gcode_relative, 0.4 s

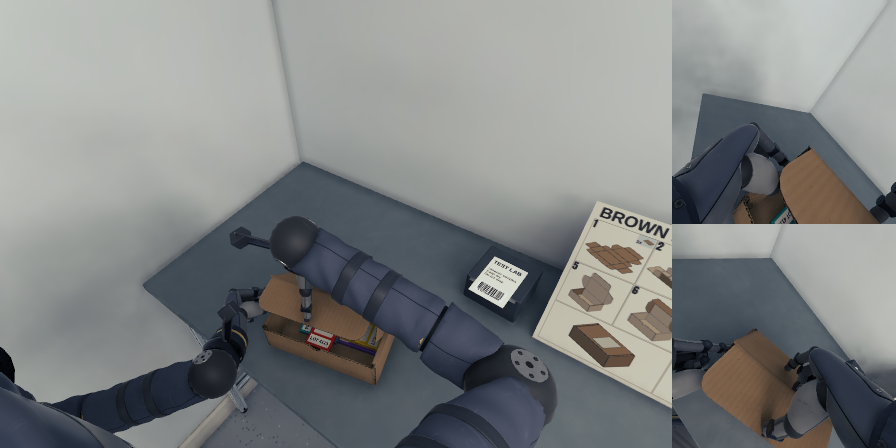R 479 15 1031, -20 -2 -98, 96 17 -20, 55, tips 15 -1 125, 15 95 126, 6 43 74, -10 40 66, -21 39 60. L 478 127 976, 85 -28 -44, -31 -95 0, 0, tips 15 -37 125, 17 -52 126, 6 -45 64, -10 -43 57, -22 -42 52. Base. Camera 114 -277 1655, 61 39 -69, 47 -88 -9

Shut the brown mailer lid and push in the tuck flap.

T1 G91 G1 X-0.7 Y-0.7 Z-6.2 A0.3 B-0.2 C0.0 S55.8
T1 M100 (thumb) 0.2 -1.1 0.1
